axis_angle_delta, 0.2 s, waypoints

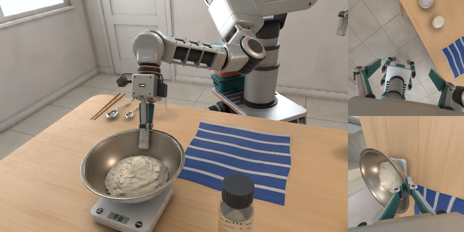R 499 -744 98, 44 -29 -85, -71 47 -53, 8. L 495 -20 284, 0 0 -100, 0 -100 0, 144. Camera 1090 -860 534, -81 28 -52, 37 93 -7

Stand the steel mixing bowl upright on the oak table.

right position: 0.0 0.0 0.2; rotation: -0.52 -0.85 -0.03 0.9; gripper: 0.0
left position: 0.0 0.0 0.0
